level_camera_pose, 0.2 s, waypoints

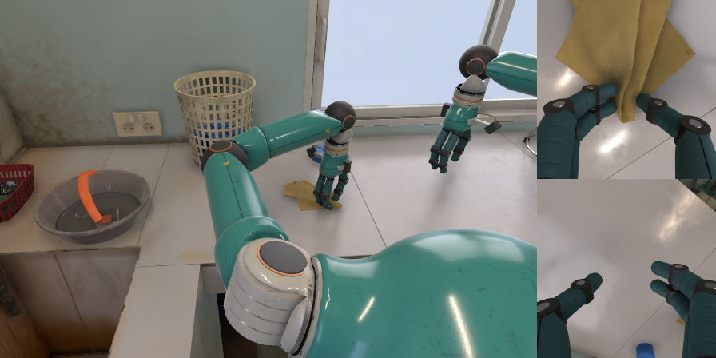R 433 461 778, -1 100 0, -78 0 -62, 54, tips 0 -36 146, 12 35 147, -12 35 147. L 164 588 790, 1 100 0, 71 0 71, 21, tips 0 20 146, 12 -18 147, -12 -18 147. Camera 1467, 0 55 83, 100 0 0
R608615444499600500422500438054t500500500i500500500m500500500 L541647448501600500571500571021t500500500i500500500m500500500

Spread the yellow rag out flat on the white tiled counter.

R606616445499600500422500437043t500509500i500491500m500491500 L541646447501600500571500571022i500498501
